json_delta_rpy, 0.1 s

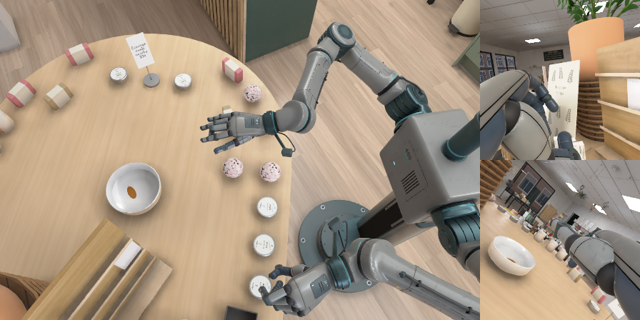R 648 -142 172, 56 -5 -83, 82 -10 56, 0, tips 65 96 80, 23 117 113, 4 93 116, -14 119 113, -35 108 94. L 620 252 293, 75 -21 -62, -62 -55 -56, 14, tips 18 -24 104, 17 -70 105, 7 -37 86, -9 -32 78, -18 -32 70. Camera 680 315 1037, -7 -42 -90, -99 16 0

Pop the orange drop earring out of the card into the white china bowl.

{"right": {"position": {"x": -7.9, "y": -6.2, "z": 7.9}, "rotation": {"roll": -0.1, "pitch": -0.9, "yaw": 0.8}}, "left": {"grip": 0.14}}
